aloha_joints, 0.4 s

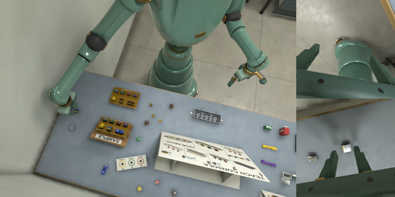R joints -7 41 45 52 64 -95 99, 155 -707 863, 0 0 -100, -79 61 0, 36. L joints 7 -2 -10 96 43 -126 54, 372 176 879, 0 0 -100, 0 -100 0, 110. Torso joints 488. Base. Camera 616 -485 1896, -32 15 -94, 41 91 0
[0.121, -0.037, -0.171, 1.671, 0.756, -2.202, 0.948, 1.00, -0.127, 0.722, 0.783, 0.905, 1.126, -1.659, 1.728, 0.33, 0.488, 0.000, 0.000, 0.000]

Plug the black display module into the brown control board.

[0.121, -0.037, -0.172, 1.671, 0.756, -2.202, 0.948, 1.00, -0.123, 0.717, 0.774, 0.887, 1.114, -1.632, 1.711, 0.33, 0.488, 0.000, 0.000, 0.000]
